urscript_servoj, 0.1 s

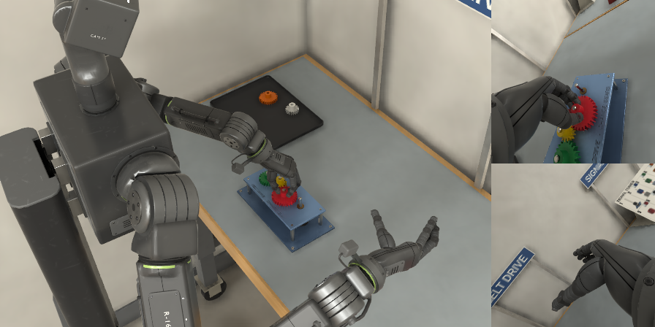R joints -24 34 40 128 82 -35 64, 442 -366 384, 63 78 1, 77 -63 -7, 81, tips 13 -10 103, 18 89 104, 3 89 105, -11 90 102, -24 88 86. L joints 25 35 -58 113 24 -59 27, 428 47 85, 1 -3 -100, -79 61 -3, 12, tips 13 -26 104, 21 -50 105, 6 -50 105, -9 -36 47, -18 -35 43. Torso joints 892. Base. Camera -86 -937 1275, 28 66 -70, 88 -46 -8
servoj([-0.4182, 0.5855, 0.6897, 2.2353, 1.4284, -0.6133, 1.1139]) # right
rq_move(0) # right
set_thumb([0.013, -0.010, 0.103]) # right
set_index([0.018, 0.089, 0.104]) # right
set_middle([0.003, 0.089, 0.105]) # right
set_ring([-0.011, 0.090, 0.102]) # right
set_little([-0.024, 0.088, 0.086]) # right
servoj([0.4334, 0.6163, -1.0157, 1.9772, 0.4239, -1.0294, 0.4628]) # left
rq_move(218) # left
set_thumb([0.013, -0.026, 0.104]) # left
set_index([0.021, -0.050, 0.105]) # left
set_middle([0.006, -0.050, 0.105]) # left
set_ring([-0.009, -0.036, 0.047]) # left
set_little([-0.018, -0.035, 0.043]) # left
set_torso([0.892])
set_base([0.000, 0.000, 0.0000])

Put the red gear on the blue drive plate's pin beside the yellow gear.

servoj([0.4315, 0.6156, -1.0165, 1.9723, 0.4216, -1.0250, 0.4619]) # left
rq_move(255) # left
set_thumb([0.013, -0.029, 0.104]) # left
set_index([0.020, -0.048, 0.105]) # left
set_middle([0.006, -0.049, 0.105]) # left
set_ring([-0.008, -0.036, 0.047]) # left
